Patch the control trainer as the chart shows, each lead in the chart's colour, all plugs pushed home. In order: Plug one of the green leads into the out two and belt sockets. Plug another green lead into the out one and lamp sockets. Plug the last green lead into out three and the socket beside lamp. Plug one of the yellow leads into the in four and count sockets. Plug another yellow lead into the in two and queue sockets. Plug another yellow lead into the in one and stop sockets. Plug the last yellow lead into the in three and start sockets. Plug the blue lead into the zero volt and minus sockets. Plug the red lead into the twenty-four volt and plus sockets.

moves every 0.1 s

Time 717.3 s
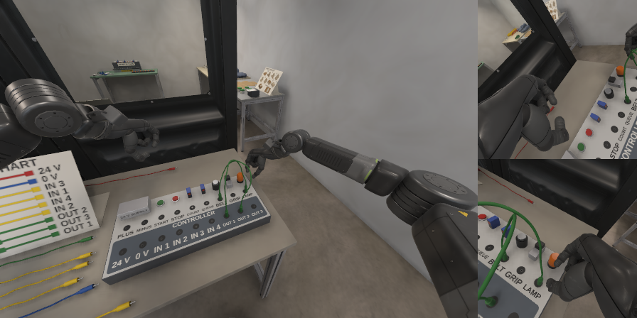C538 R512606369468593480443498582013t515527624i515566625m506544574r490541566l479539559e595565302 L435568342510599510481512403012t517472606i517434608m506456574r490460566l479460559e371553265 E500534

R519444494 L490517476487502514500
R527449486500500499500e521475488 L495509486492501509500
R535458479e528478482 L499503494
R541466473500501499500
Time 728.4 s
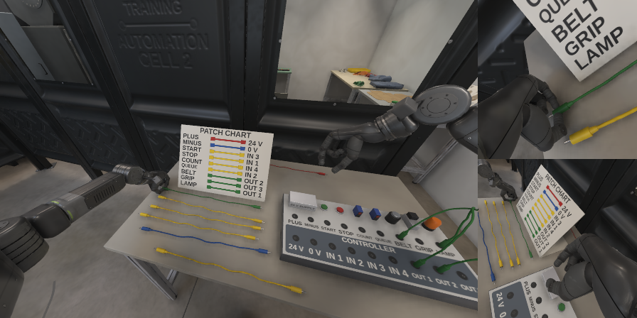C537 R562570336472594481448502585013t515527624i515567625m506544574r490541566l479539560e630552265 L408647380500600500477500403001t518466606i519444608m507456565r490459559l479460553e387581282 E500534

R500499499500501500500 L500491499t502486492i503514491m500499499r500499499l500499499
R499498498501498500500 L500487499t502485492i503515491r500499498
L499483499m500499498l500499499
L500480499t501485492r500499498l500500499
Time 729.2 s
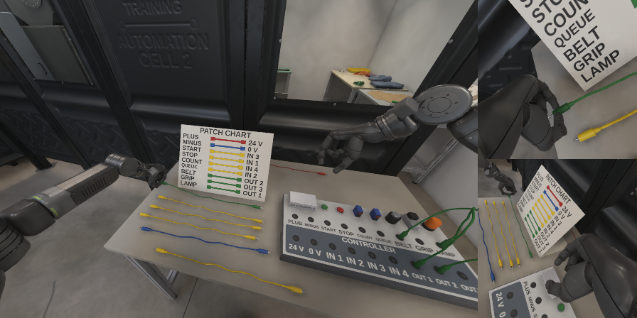C537 R563570336472594481447502585017t515525624i515569625m506544574r490541566l479539560e630552265 L410633377500600501477501403001t518465606i519444608m507455563r490457556l478459551e383575280 E500534

L510463487509500499500
L511462485519502498500
L511463483525504496500
L512463483528507494500
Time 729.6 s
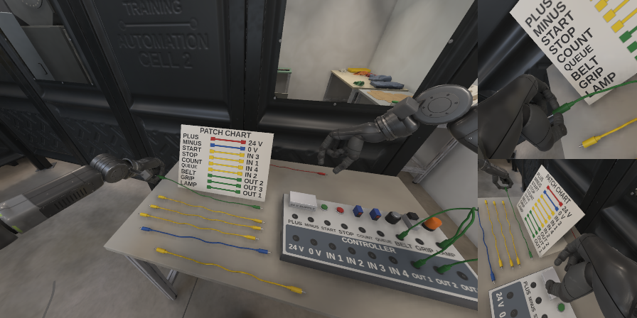C537 R562570336472594481447502585017t515525624i515569625m506544574r490541566l479539560e630552265 L415618373503597525475525407001t518465606i519444608m507455563r490457556l478459551e375572269 E500534

L514464484528510492500
L515466484527512492500
L516467484526514491500
L516467484525516491500
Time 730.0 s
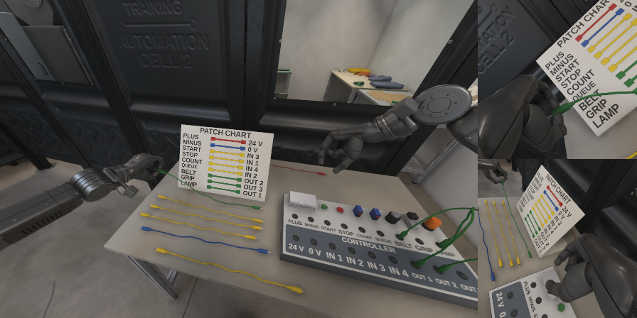C537 R563570336472594481447502585017t515525624i515569625m506544574r490541566l479539560e630552265 L420606369516583553466555424001t518465606i519444608m507455563r490457556l478459551e369572256 E500534

L516467483524517491500
L516467484524517491500e495494488
L517467483524517490500e498499494
L518467483523518490500
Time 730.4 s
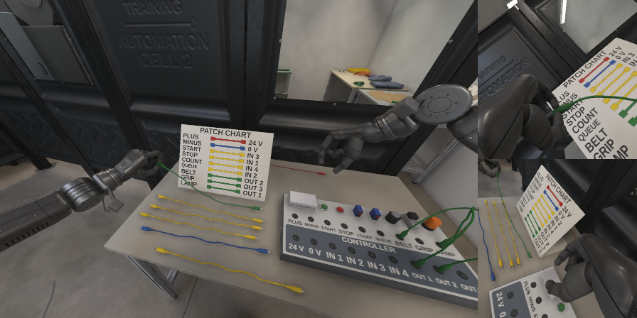C537 R563570336472594481447502585017t515525624i515569625m506544574r490541566l479539560e630552265 L428591363542556571460582459000t518465606i519444608m507455563r490457556l478459551e367569251 E500534

L517465483523518490500
L518466484523518491500
L518466483523519491500
L518465483523519491500
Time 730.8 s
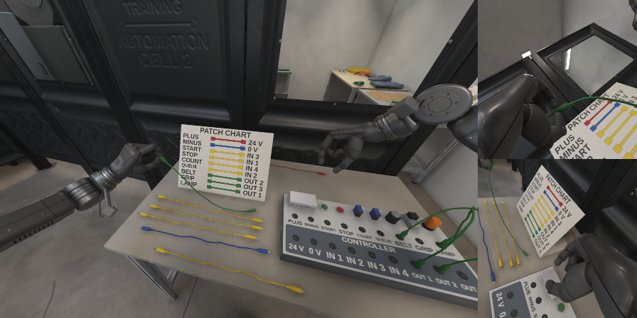C537 R563570336472594481447502585017t515525624i515569625m506544574r490541566l479539560e630552265 L435578357561531572464593491000t518465606i519444608m507455563r490457556l478459551e367570253 E500534

L518465483523519491500
L518465483523519491500
L517466483523519491500
L516467484523519491500
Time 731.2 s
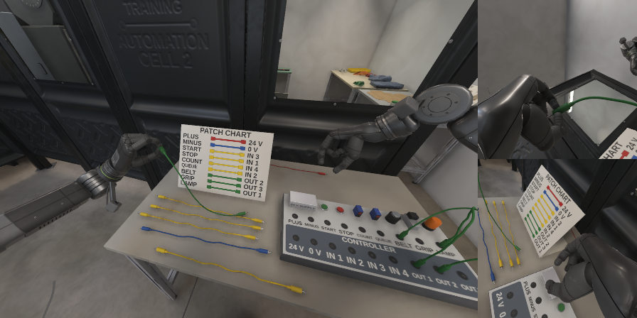C537 R563570336472594481447502585017t515525624i515569625m506544574r490541566l479539560e630552265 L443564350580503560477593527000t518465606i519444608m507455563r490457556l478459551e371574260 E500534

L511465489522519491500
L507461495522519491500
L503460499521517492500
R498501500 L503463499518514493500i503515490e524495536
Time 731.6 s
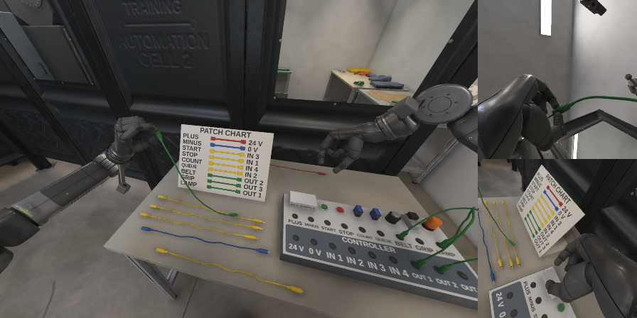C537 R562570336472594481447502585017t515525624i515569625m506544574r490541566l479539560e630552265 L446547347592477533499580559000t518465606i519444608m507455563r490457556l478459551e379577274 E500534

R488510503500499500500 L501467498512509495500
R476520506500498500500 L501471498
R464530510500497500500 L499475498
R458534512500497501500 L500479500
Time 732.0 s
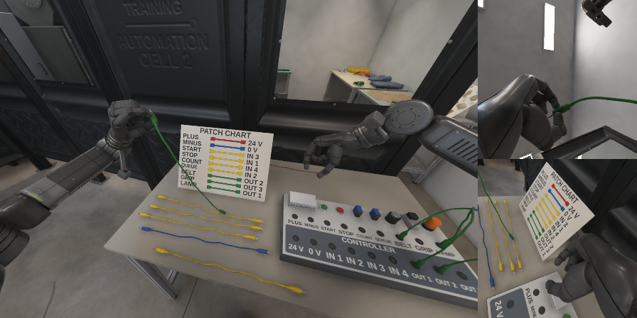C537 R553579340473594480445502583017t515525624i515569625m506544574r490541566l479539560e628553270 L446537346592472525505576565000t518465606i519444608m507455563r490457556l478459551e383574280 E500534

R455537514500497501500 L507485502
R455538514501497500500 L518491506
R455538514501497500500e478510530 L530494509
R455538513501497501500 L539495513
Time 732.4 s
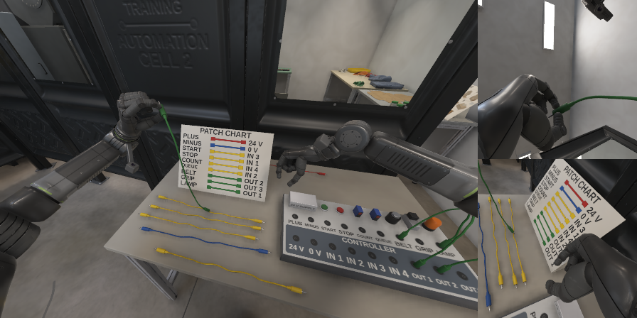C537 R535594345473594479441502581017t515525624i515569625m506544574r490541566l479539560e620558281 L454534349592472525505576565000t518465606i519444608m507455563r490457556l478459551e386573283 E500534

R455538513501498501500 L546496515
R455538513501498500500 L549497516
R455538513501497500500 L548498516e530499525
R455538514501497500500 L544498515e530497523
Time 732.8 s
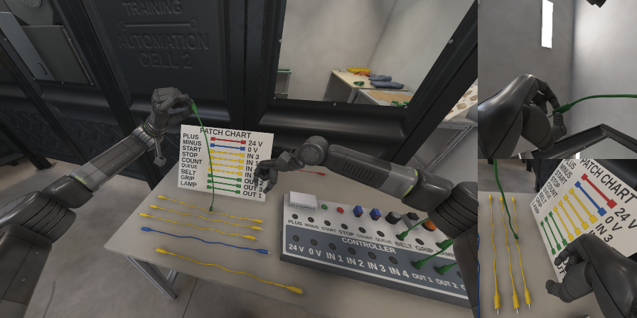C537 R518609350474594478438501578017t515525624i515569625m506544574r490541566l479539560e609564292 L472533356592472525506576565000t518465606i519444608m507455563r490457556l478459551e396573293 E500534

R456538514501497501500 L539499513
R456536513501498501500 L534498510
R464531511501498500500e466515518 L526499508
R472523508e472510514 L520499506
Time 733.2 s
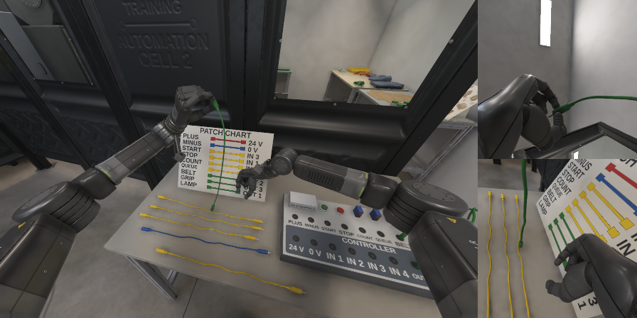C537 R503622354474594477435501576017t515525624i515569625m506544574r490541566l479539560e595571300 L484533360592471525506576565000t518465606i519444608m507455563r490457556l478459551e406573299 E500534

R484512505501499500500 L511499502
L505499500
hold
hold
